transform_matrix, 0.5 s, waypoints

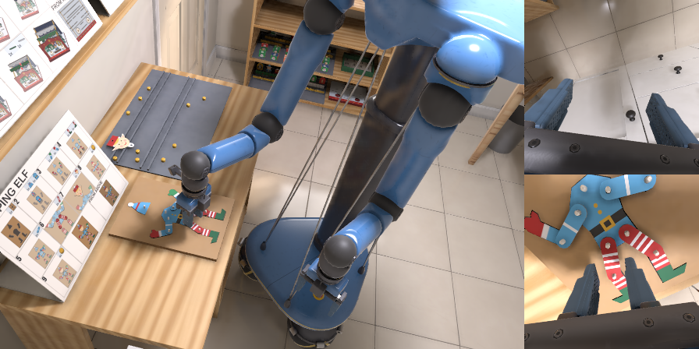R 559 -86 58, 0 0 -100, -94 -35 0, 35. L 407 303 53, 3 1 -100, -26 97 0, 94. Base. Camera 964 578 1120, -47 -49 -74, -80 58 13
right matrix: 0.350 -0.937 0.004 0.559 -0.937 -0.350 -0.001 -0.086 0.003 -0.003 -1.000 0.058; gripper: 0.035
left matrix: -0.966 -0.259 0.028 0.407 -0.259 0.966 0.007 0.303 -0.028 -0.001 -1.000 0.053; gripper: 0.094
base: 0.000 0.000 0.000

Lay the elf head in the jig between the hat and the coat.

right matrix: -0.166 -0.986 0.003 0.570 -0.986 0.166 -0.003 -0.169 0.002 -0.003 -1.000 0.073; gripper: 0.062
left matrix: -0.966 -0.259 0.028 0.408 -0.259 0.966 0.007 0.303 -0.028 0.000 -1.000 0.053
